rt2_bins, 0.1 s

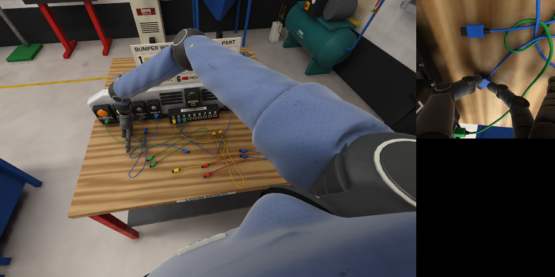R 968 12 882, 19 15 -97, -86 49 -9, 66, tips 0 -18 175, 15 126 155, -15 14 178. Base. Head -30 53. Camera 124 -41 1752, 52 -31 -80, -51 -86 0

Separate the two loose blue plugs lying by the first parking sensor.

0 128 128 128 128 128 128 124 128 125 128 128 128 128 128 128 127 128 128 128 128 128
